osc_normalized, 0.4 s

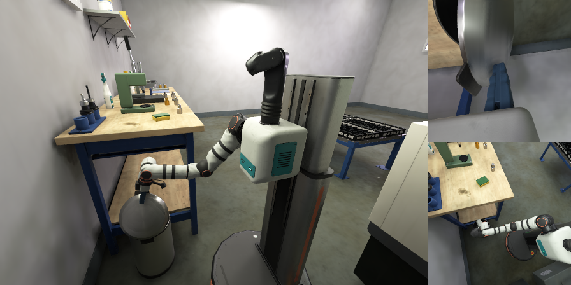R 542 -299 573, 29 0 -96, -15 99 -5, 0. Camera 395 497 1202, -27 -88 -39, -96 29 0

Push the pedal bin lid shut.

[-0.001, -0.069, -0.034, 0.010, -0.013, 0.002, 1.00]
